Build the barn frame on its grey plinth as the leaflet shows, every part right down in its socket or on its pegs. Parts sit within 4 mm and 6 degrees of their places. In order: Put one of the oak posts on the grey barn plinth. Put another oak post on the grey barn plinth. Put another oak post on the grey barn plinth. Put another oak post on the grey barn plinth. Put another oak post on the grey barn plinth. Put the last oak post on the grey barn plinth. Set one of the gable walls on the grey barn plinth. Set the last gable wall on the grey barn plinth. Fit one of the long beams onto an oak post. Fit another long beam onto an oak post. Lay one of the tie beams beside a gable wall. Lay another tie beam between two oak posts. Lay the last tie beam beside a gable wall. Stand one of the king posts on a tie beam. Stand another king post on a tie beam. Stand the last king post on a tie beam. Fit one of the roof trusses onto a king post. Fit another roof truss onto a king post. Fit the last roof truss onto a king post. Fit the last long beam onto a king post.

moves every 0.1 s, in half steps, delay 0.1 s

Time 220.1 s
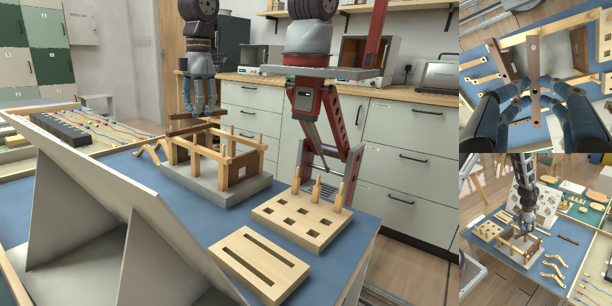C521 R483533430500600500555500416011t518485646i518513645m482513646r482486645e509381451

R546520494502470499500
R529530495502482499500
R512532496
R502522499
R502508499
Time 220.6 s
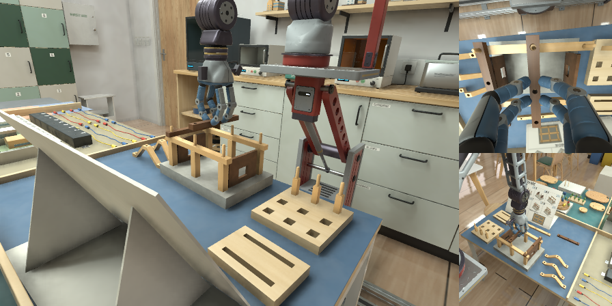C521 R493538429501600500571500429011t518485646i518513645m482513646r482486645e511384446

R500500500
hold
hold
R497500500
hold
R497502500
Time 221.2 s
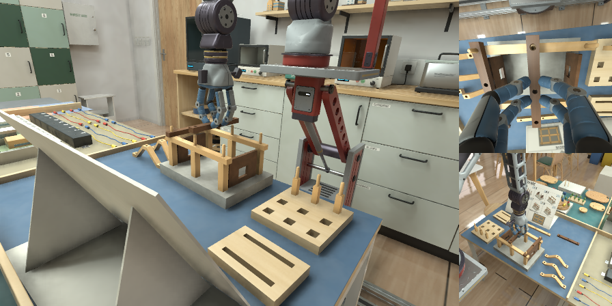C521 R493539428501600500571500429011t518485646i518513645m482513646r482486645e510385445

R499504498
R500504500
R501504502
R501504502
R500506500
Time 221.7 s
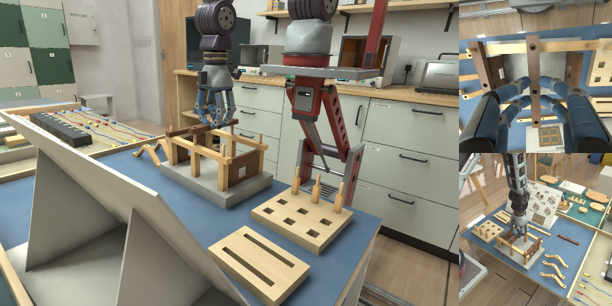C521 R493540428501600500571500429011t518485646i518513645m482513646r482486645e510386445

hold
R500504500
R500504500
R500506500
R500504500
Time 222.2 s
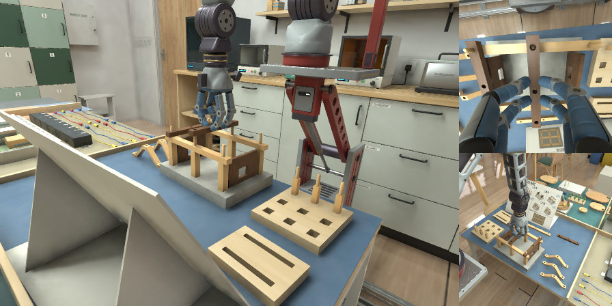C521 R493541428501600500571500429011t518485646i518513645m482513646r482486645e509387444

R500504500
R500504500
R500504500
R501504502
R500506500
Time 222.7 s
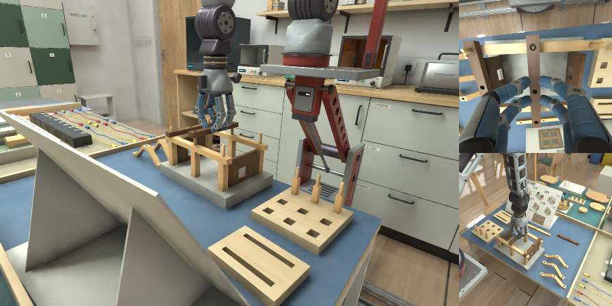C521 R493542428501600500571500429011t518485646i518513645m482513646r482486645e509388444

R500506500
R500506500
R500504500
R498504501
R498504501
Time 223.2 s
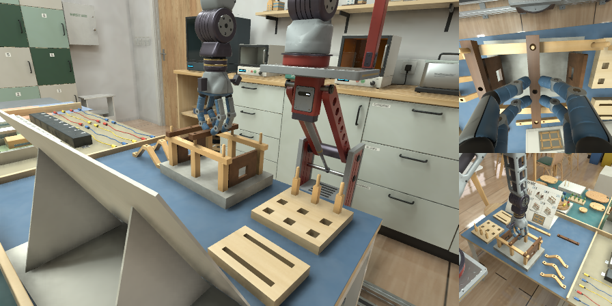C521 R493544428501600500571500429011t518485646i518513645m482513646r482486645e508389443

R500506500
R502506499
R500504500t500526485m500468482
R500504500
R500506500
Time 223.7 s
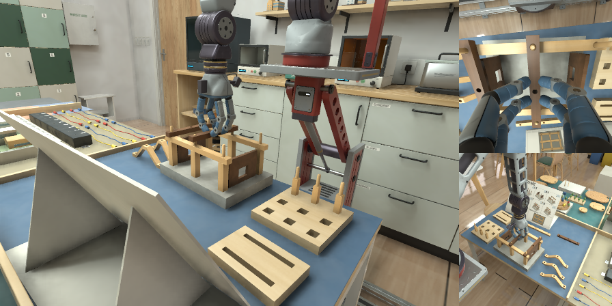C521 R493545429501600500571500429011t518485645i518513645m482513646r482486645e507390443

hold
R500504500
R500504500
R500506500
R500504500
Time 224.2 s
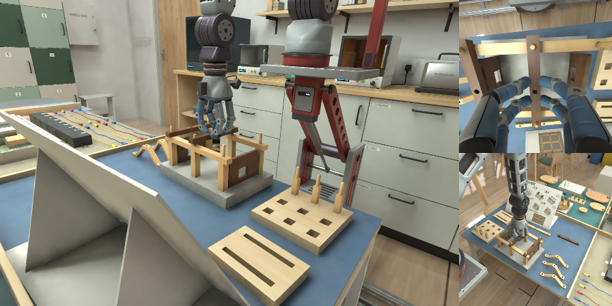C521 R493546428501600500571500429011t518486645i518513645m482513646r482486645e507391442

R500504500
R500504500
R500504500
R500504500
R500504500
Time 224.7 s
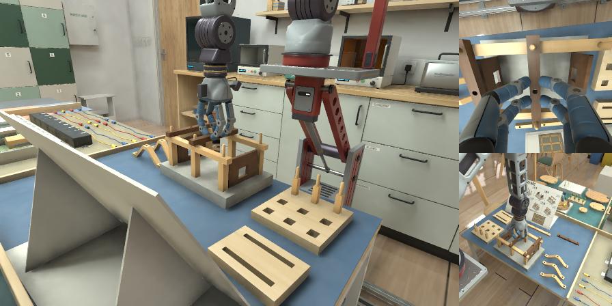C521 R493547429501600500571500429011t518486645i518513645m482513646r482486645e506392442

R500506500
R500506500
R502504499i500464478r500534481
R502506499
R500508500
R500500500
hold
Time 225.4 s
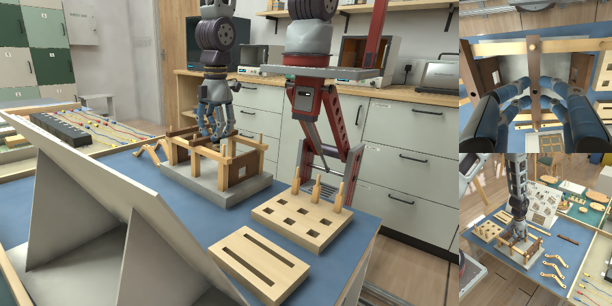C521 R493548428501600500571500429011t518486645i518513645m482513646r482486645e506393441

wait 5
R500502500
hold
R500504500
hold
hold
hold
hold
R500500500
hold
hold
hold
Rt500516493i500476489m500479491r500521491
Rt500503499i500495499m500496499r500504499
Rt500499500i500500501m500501500r500499500
Ri500501500
Rt500500499
Rt500500499i500500499m500500499r500500499
Rt500497500i500503499m500503500r500497500
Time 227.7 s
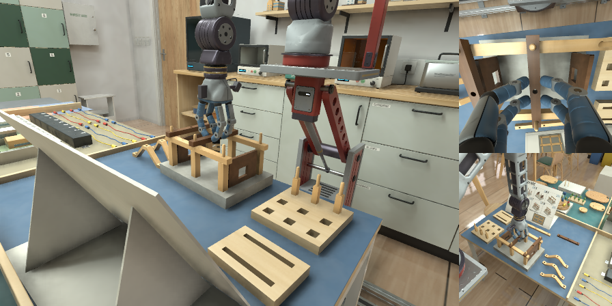C521 R493548428501600500571500429016t518483645i518515646m482516646r482484646e506393441

Rt500496500i500504499m500504500r500496500
hold
Ri500504500m500504500r500497500
Rt500499501i500503501
Rt500499501i500503501m500503500r500498500
Rt500499501r500498501
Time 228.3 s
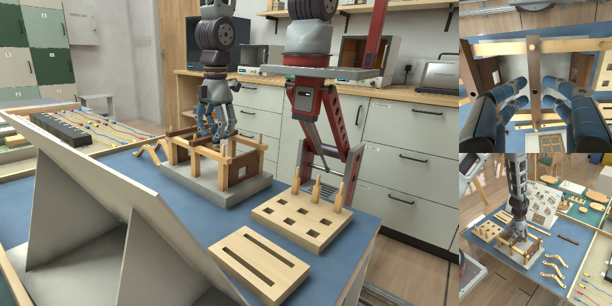C521 R493548428501600500571500429026t518479646i518520646m482521646r482479646e506393441

hold
Rt500499500
R500492500
R500472500
R498452501
R492438499500502500500
R475442497500510500500
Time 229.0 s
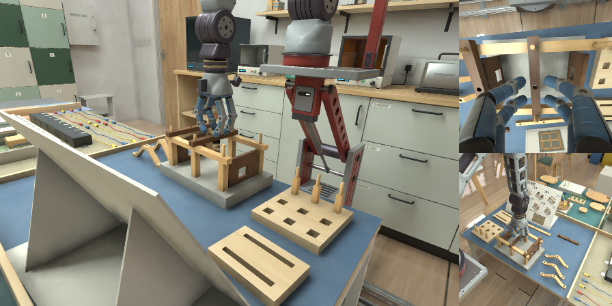C521 R493543428500600500571500429028t518477646i518522646m482522646r482477647e508388444

R451462493500522500500
R433486492500532500500
R424500491500536500500
R421504491501536502500
R422506488501536502500
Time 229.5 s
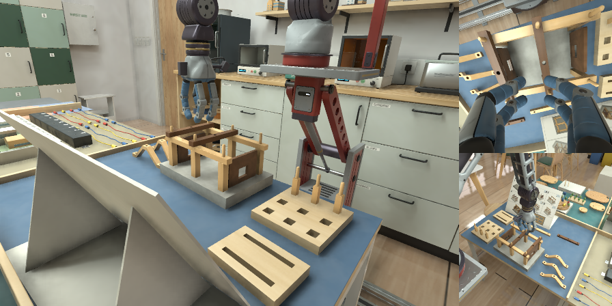C521 R480535427500600500555500416028t518477646i518522646m482522646r482477647e507385450

R423506487500536500500
R423504487500536500500
R423504489500536500500
R423504487498536501500
R423504487498536501500
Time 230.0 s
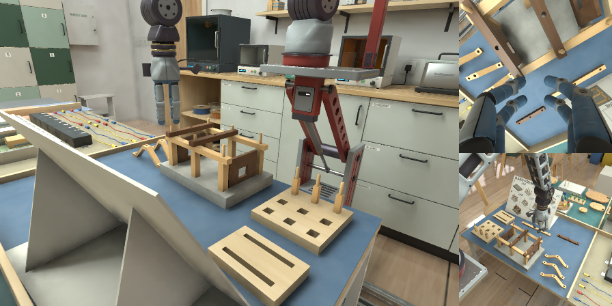C521 R460536424501600500525500403028t518477646i518522646m482522646r482477647e499392451

R423504487501536502500
R423504489501536502500
R423504489500536500500
R423502489498534501500
R420502489498536501500
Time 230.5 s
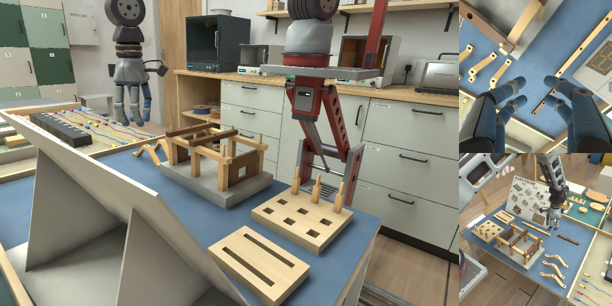C521 R440537420501600500493500400028t518477646i518522646m482522646r482477647e491401452

R423502489500536500500
R422504488500536500500
R423502487501536502500
R423502487500536503500
R425506488498536501500
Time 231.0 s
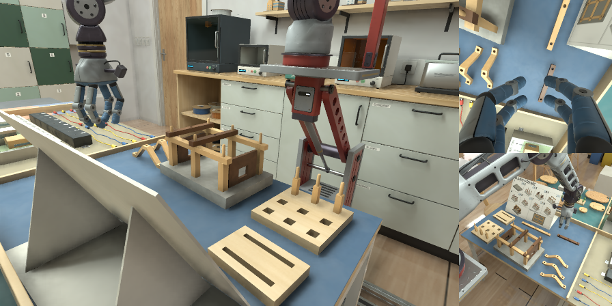C521 R420538417501600500462501408028t518477646i518522646m482522646r482477647e483414453

R429512490500536500500
R440526491500530500500
R461552493500516503500
R479576496500506503500
R492592496
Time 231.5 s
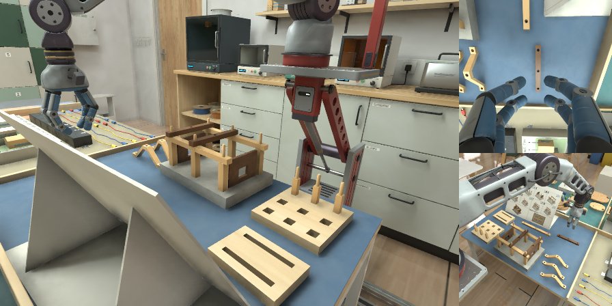C521 R403543415501600500439501421028t518477646i518522646m482522646r482477647e476434453

R497596500
R500596500
R499584498
R499564498
R499540498
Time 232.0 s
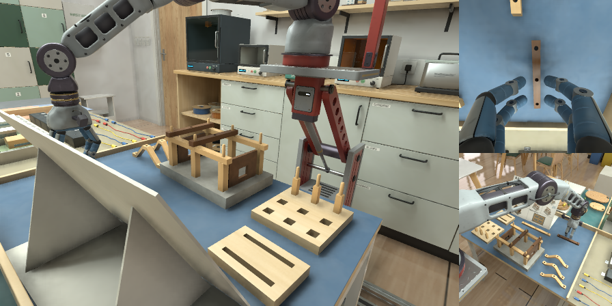C521 R402567415500600500438500421028t518477646i518522646m482522646r482477647e474455452

R498518501
R500506500
hold
hold
R500502500
R500506500
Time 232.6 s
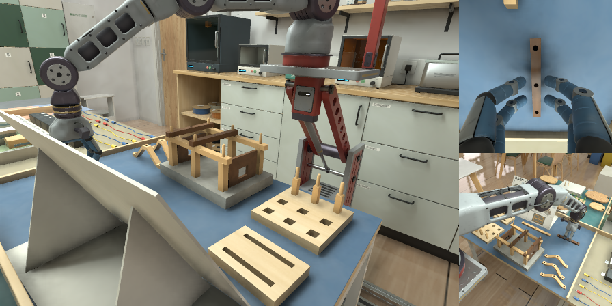C521 R402572414500600500438500421028t518477646i518522646m482522646r482477647e474461452

R497510500
R497512500
R500514500
R503514500
R500512500
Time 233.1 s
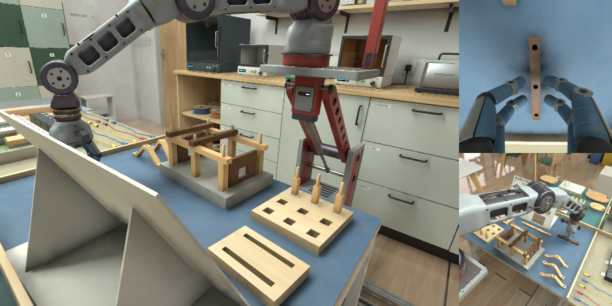C521 R402574414500600500438500421028t518477646i518522646m482522646r482477647e474464452

R500510500
R500510500
R500510500
R500508500
R501506502
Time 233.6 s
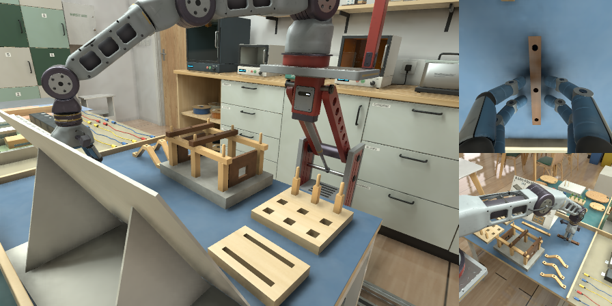C521 R402577414500600500438500421028t518477646i518522646m482522646r482477647e475467452

R500504500
R500504500
R499504498
hold
R500504500
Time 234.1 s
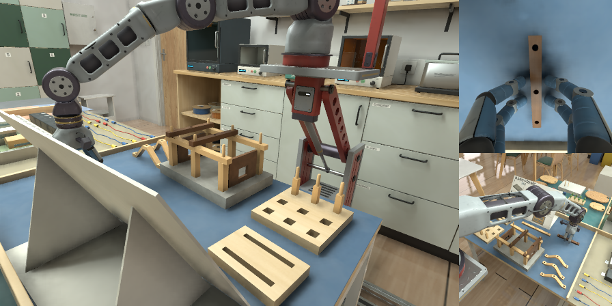C521 R402578414500600500438500421028t518477646i518522646m482522646r482477647e475469452

hold
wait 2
Rt500502500i500498500m500499500r500502500
Rt500504500i500496500m500496500r500505500
hold
Rt500504500i500496500m500496500r500505500
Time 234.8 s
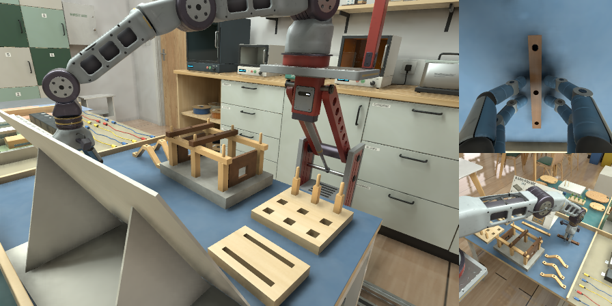C521 R402579414500600500438500421025t518479646i518520646m482522646r482479647e475469452

Rt500504500i500496500m500496500r500505500
Rt500504500i500496500m500496500r500505500
Rt500504500i500496500m500496500r500505500
Rt500499500i500501500m500496500r500502500
Rt500506498i500490497m500491497r500510496
Rt500516492i500476488m500477489r500524488
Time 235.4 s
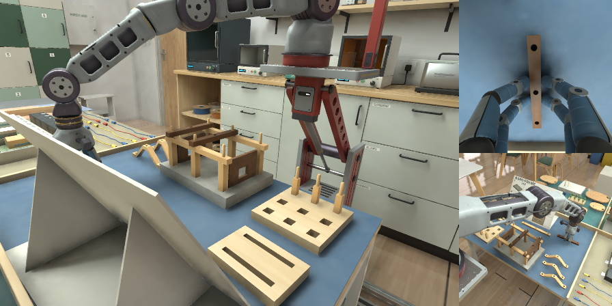C521 R402579414500600500438500421017t518484647i518516647m482516647r482485647e475469452

Rt500526486i500464479m500466479r500536478
Ri500465479m500465479r500536478
hold
Rr500535479
Rm500466480
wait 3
R500498500
R500494500
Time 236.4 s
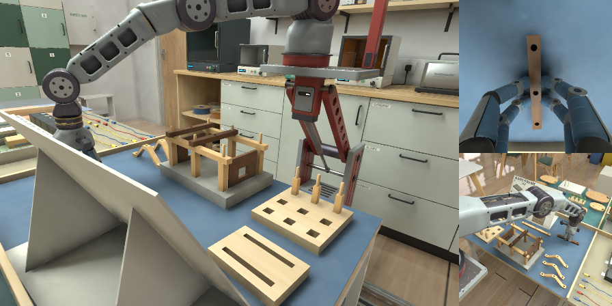C521 R402579414500600500438500421011t518486645i518514646m482514645r482487646e475469452

R500488500
R501484502
R501482502
R500480500
R500466500
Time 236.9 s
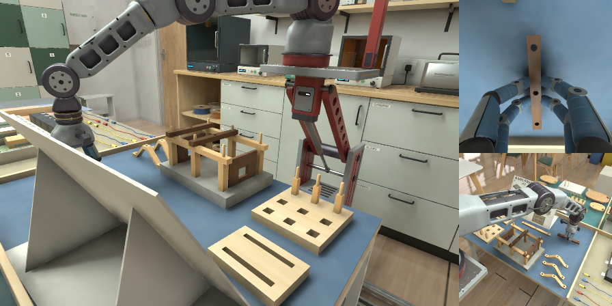C521 R402576415500600500438500421011t518486645i518514646m482514645r482487646e475465452

R499446498
R500424500
R498412501
R497404502
R498404501
